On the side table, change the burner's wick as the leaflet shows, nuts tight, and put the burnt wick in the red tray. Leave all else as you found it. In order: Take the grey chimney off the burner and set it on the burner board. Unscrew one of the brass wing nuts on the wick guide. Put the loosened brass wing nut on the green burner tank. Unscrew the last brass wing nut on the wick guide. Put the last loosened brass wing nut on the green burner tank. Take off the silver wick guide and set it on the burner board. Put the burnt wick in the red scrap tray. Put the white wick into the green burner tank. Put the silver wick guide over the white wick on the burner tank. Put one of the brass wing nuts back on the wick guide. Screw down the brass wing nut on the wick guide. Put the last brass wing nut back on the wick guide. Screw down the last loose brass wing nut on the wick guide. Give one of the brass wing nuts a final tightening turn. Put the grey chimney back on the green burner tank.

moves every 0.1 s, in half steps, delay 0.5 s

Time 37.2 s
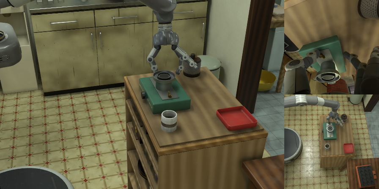C531 R524674601506597476599491492074t500450676i530624658m500547678r470625656e445560574

R515500483
R510500490
R504496495
R497482500
R495466504500498500500t500504495m500496495
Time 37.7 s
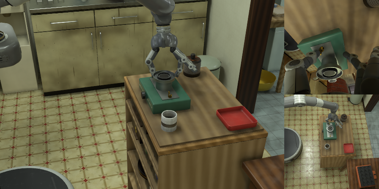C531 R523674593507597477599491492074t500450676i530624658m500547678r470625656e444556569

R488470507505488504500t500509489m500488483
R480484510513478507500t500512484m500488483
R475498510516472508500t500512486m500489488
R475506510516470508500t500509491m500490496
R473512514517470509500m500490499
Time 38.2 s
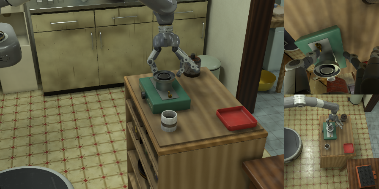C531 R524670593507597477599491493072t500451675i530624658m500546677r470625656e443554569

R477516513517472509500m500494499
R485518507513478507500t500502500m500496499
R491516505511484507500t500504502m500498500
R497510502507490502500t500503501m500499500
R500502500503496500500t500506499i500499501m500495498r500497503
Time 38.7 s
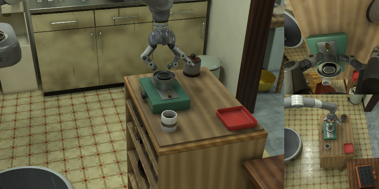C531 R518670596504600491598498518036t500468658i530624658m500528661r470625656e442549559

Rt500503500i500501499m500499500r500500501
Rt500503499i500500499m500495498r500498502
Rt500505498i500497503m500491496r500496503
Rt500501500i500503497m500502501r500501499
R500502500r500504496
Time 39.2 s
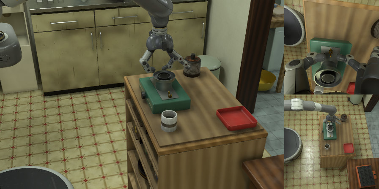C531 R515673597501600500595500531030t500471658i530624658m500524660r470625657e443552554

R500514500500494500500i500504496r500503497e505512494
R500524500500488500500t500499501i500501499r500505496
R500526500
R500518500t500505500m500496500r500505496
R498512501t500506500m500495500
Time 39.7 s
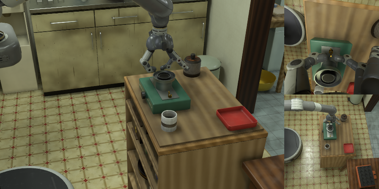C531 R515673597500600500595500531022t500475657i530624658m500521659r470621661e443552554

Rm500495500
Rt500504500m500495500
Rt500503500m500495500
Rt500503500m500495500
Rt500503500m500495500
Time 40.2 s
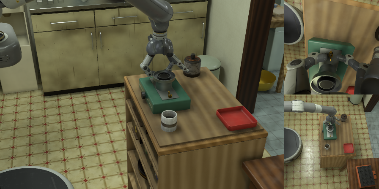C531 R515679597500600500593500536020t500478658i530625657m500521660r470624658e445555553

Rt500499500m500495500
Rm500495500
Rt500501499m500499499
Rt500504498i500496504m500497498r500497502
R500500500i500493506m500497497r500493506
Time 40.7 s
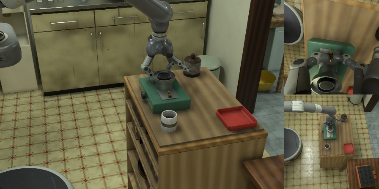C531 R515679597500600500593500536009t500482658i530625657m500514660r470625657e445555553

R500486500t500505498i500493506m500495497r500493506
R503474500i500492506r500492506
R521474504500504500500i500492506r500492506
R540482509500510500500t500504498i500492506r500492506
R551500513500512500500i500492505r500492505
R551514513500512500500i500494504r500493504
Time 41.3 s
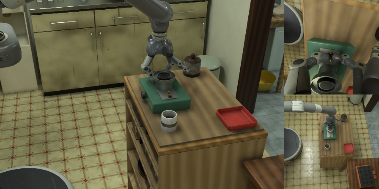C531 R515678597500600500593500536007t500481658i530620661m500512660r470620661e445555553

R540524509500510500500
R526528508500506500500t500503498i500497502m500496498r500498501
R512524503t500501499i500500499m500499499r500501500
R504516502500502497500t500499500i500502499m500501500r500503499
Rt500497500m500502500r500502499
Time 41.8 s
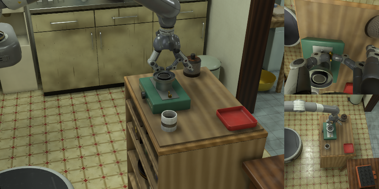C531 R525675600500600500596500528007t500482658i530608670m500512660r470607670e447562559

R500502497t500496500m500504500
Rt500492500i500505496m500510500r500505496
Rt500494500i500510493m500510500r500511492
Ri500511491r500513490
Ri500510492r500511491
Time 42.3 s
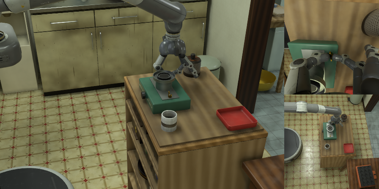C531 R529680601500600500597500524008t500481658i530609670m500513660r470608670e449568561

Rr500507494
Ri500509492r500505496
R498500501i500505496
R498496501i500505496
R498482501i500503497
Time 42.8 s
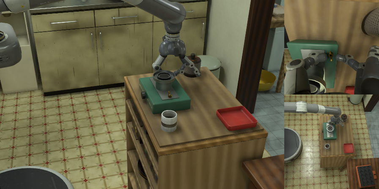C531 R529681600500600500597500524026t500475658i530617663m500523660r470620661e449568561

R500464500500498500500t500496500m500504500
R501446494500494500500t500488501m500512502e492472486
R500436490503492500500t500485508m500520515
R503424475503488500500t500479518m500517516
R504424456503484500500t500484516
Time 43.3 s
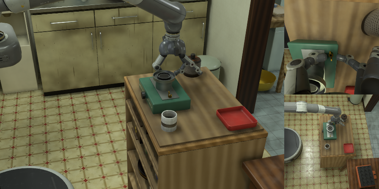C531 R529680601500600500597500524026t500474658i530623659m500524660r470625657e449568561

R504440434504482502500m500506505
R504466414504482502500
R507494405504484502500t500499500
R509512407504484502500t500501499
R505528415503484500500t500501499
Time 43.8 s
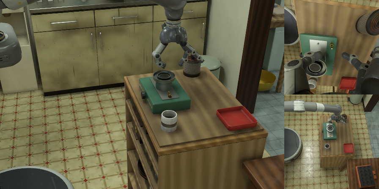C531 R529661595501600502594499534068t500453673i530625657m500545676r470625657e445556555

R505536425503486500500e503526452
R503540442501488502500
R504540459501490502500
R502532476500494500500
R501524489500496500500
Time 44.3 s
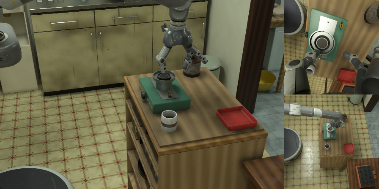C531 R531659573499600505588498548076t500449676i530625657m500548678r470625657e443554543

R499512496
hold
R500498500
hold
hold
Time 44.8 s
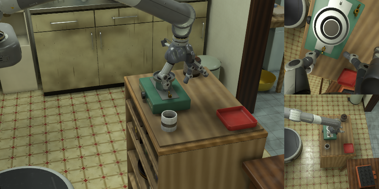C531 R532668561498600507583498556075t500450676i530625657m500548678r470625657e444561534

R503512500500500497500
R503524500
R500526500
R501520502
R498512501
